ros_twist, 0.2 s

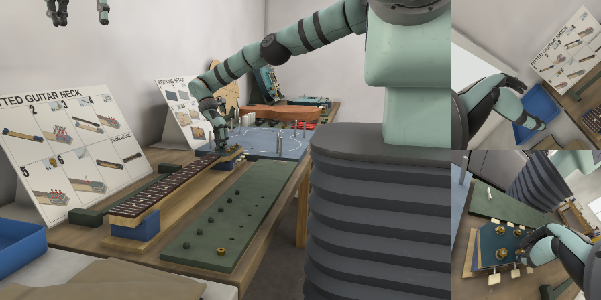R 485 -326 58, 0 0 -100, -74 67 0, 6, tips 13 30 104, 20 49 105, 5 48 105. L 501 254 389, 0 0 -100, -100 0 0, 70, tips 12 2 105, 18 -80 105, 3 -81 105. Base. Camera 77 774 329, 32 -92 -24, -94 -33 0

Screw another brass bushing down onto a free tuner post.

right_twist: {linear: {x: 0.000, y: 0.000, z: 0.000}, angular: {x: 0.00, y: 0.00, z: 0.00}}
right_gripper: {position: 0.000}
right_thumb: {thumb_x: 0.000, thumb_y: 0.005, thumb_z: -0.001}
right_index: {index_x: -0.001, index_y: -0.009, index_z: -0.005}
right_middle: {middle_x: 0.000, middle_y: -0.007, middle_z: -0.002}
left_twist: {linear: {x: 0.000, y: 0.000, z: 0.000}, angular: {x: 0.00, y: 0.00, z: 0.00}}
left_gripper: {position: 0.070}
left_thumb: {thumb_x: 0.000, thumb_y: 0.000, thumb_z: 0.000}
left_index: {index_x: 0.000, index_y: 0.000, index_z: 0.000}
left_middle: {middle_x: 0.000, middle_y: 0.000, middle_z: 0.000}
cmd_vel: {linear: {x: 0.000, y: 0.000}, angular: {z: 0.00}}
